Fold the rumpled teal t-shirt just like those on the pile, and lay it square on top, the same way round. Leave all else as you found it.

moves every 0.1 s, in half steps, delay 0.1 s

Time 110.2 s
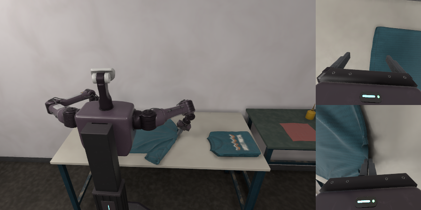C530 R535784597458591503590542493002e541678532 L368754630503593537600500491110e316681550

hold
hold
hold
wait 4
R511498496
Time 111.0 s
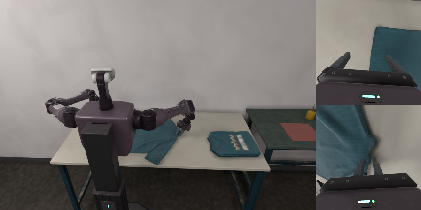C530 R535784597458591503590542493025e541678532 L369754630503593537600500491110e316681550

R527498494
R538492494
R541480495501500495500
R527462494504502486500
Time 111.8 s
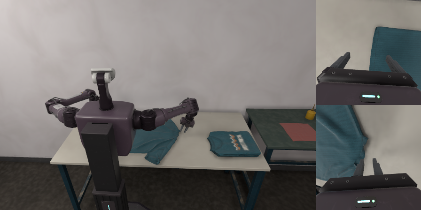C530 R544771595471595507595530493025e548669522 L369754629503593537600500491110e316681550

R483440491502502487500
R480440493501502490500
R477444492502500492500
R480454493502500492500
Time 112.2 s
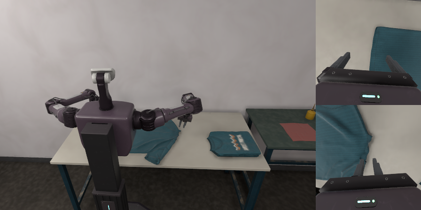C530 R540758593480598509598521493025e551664515 L369754630503593537600500491110e316681550

R484464493
R491480496
R496494498500500500500
hold
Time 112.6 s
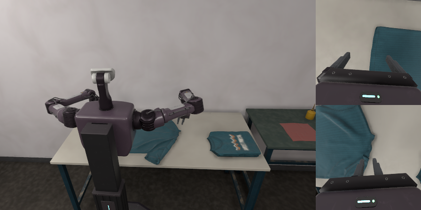C530 R538752592483598510598518493025e551663513 L368754629503593537600500491110e316681550

hold
R489498493499494498540
R475500484501486497540
R460500479501478495540
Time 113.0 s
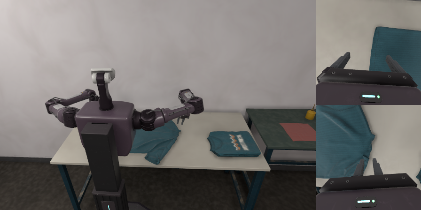C530 R537752592483598509598517495025e551663513 L369754630503593537600500491110e316681550

R453500474501472495540
R451502470500468496540
R453506469499468494533
R455508473499468494500
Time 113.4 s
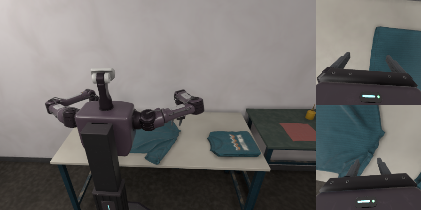C530 R526753586486599506598513518068e552663512 L368754629503593537600500491110e316681550

R460512474500468496500
R463514475500470496500
R466514476501470495500
R467516479501468495500
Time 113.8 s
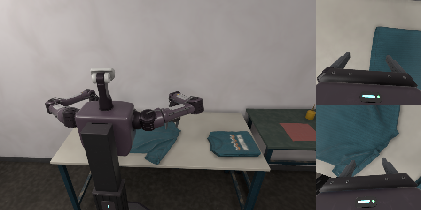C530 R518756581489599503591509540080e551663513 L368754630503593537600500491110e316681550

R470518480500468496500e491492521
R471520482500470496500
R475522484501470495500
R480526486500470493500
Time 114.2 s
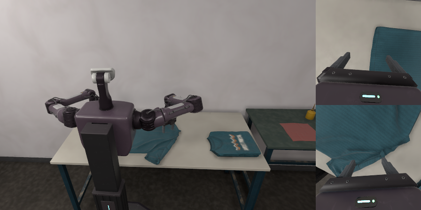C530 R511760578492600501579505561080e550663517 L368754630503593537600500491110e316680550

R484526488500470493500
R486526492500468496500
R489528493500468496500
R492530493501470495500
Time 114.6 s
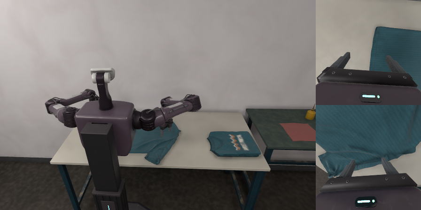C530 R508766576496600500564502576080e548663521 L368754629503593537600500491110e316680550

R495534496501472495500e492520518
R498548497501480497500
R501562497
R502558499502498499500
